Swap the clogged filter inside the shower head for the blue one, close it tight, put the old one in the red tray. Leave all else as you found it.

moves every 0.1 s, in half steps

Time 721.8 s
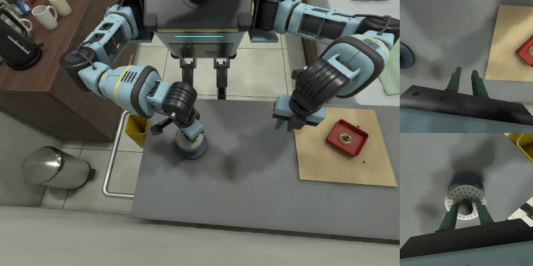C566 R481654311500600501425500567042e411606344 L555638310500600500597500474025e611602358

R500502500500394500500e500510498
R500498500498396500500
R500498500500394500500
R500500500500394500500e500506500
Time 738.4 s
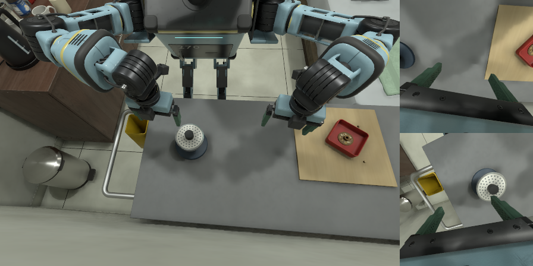C566 R459634317500600499598500481110e393589356 L555638309499600500597501474110e611603358

R459492512
R470496506
R481496504
R491498502
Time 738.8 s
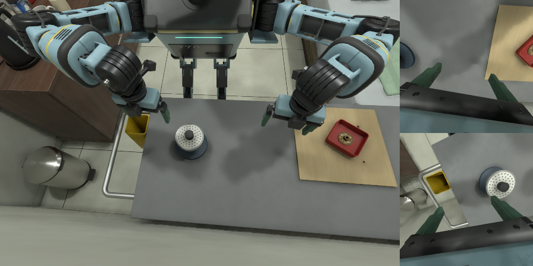C566 R452633318500600499598500481110e387589360 L555638309500600500597500474110e611603358

hold
hold
hold
hold
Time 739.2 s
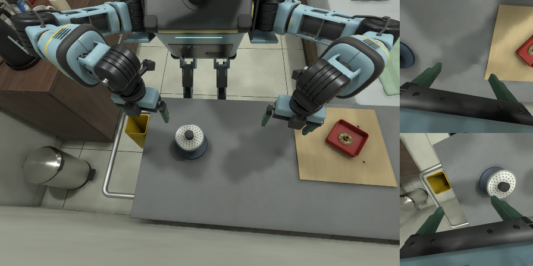C566 R452632319500600499598500481110e387589360 L555638309500600500597500474110e611602358

hold
hold
hold
hold
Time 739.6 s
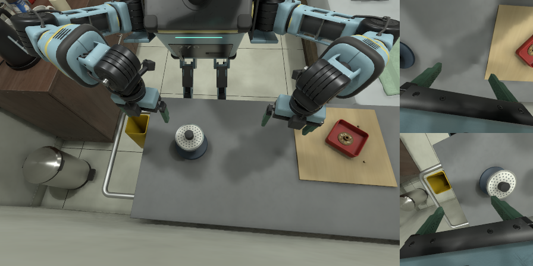C566 R452633319500600499598500481110e387589360 L555638309500600500597500474110e611602358

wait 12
R498500500
done
